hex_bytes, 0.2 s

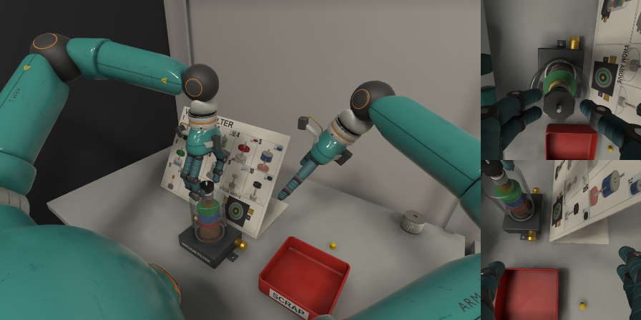R 134 343 518, -42 87 28, 54 -1 84, 126, tips 0 -75 145, 12 74 146, -12 74 146. L -78 360 519, 0 100 0, 61 0 79, 43, tips 0 31 145, 12 -29 146, -12 -30 146. Base. Camera 563, 0 50 87, 100 0 0

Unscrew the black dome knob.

8008008008008008000068008008008008008008008008007FB8027FF8007EFD79A82800800800800800800800800800800800800
